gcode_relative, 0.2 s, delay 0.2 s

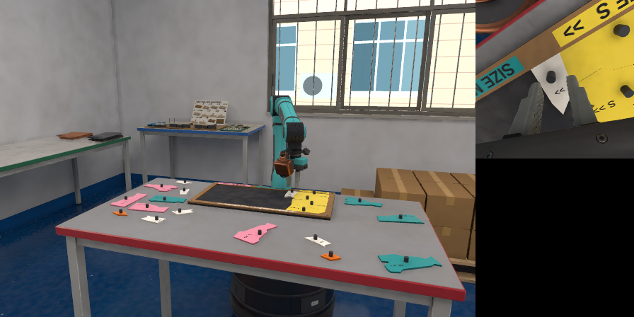R 406 109 51, 0 0 -100, 31 95 0, 28. Base. Camera 1852 340 477, -93 -31 -21, -31 95 0

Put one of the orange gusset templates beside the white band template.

G91 G1 X54.3 Y20.4 Z4.4 A0.0 B0.0 C-0.5 S28.3
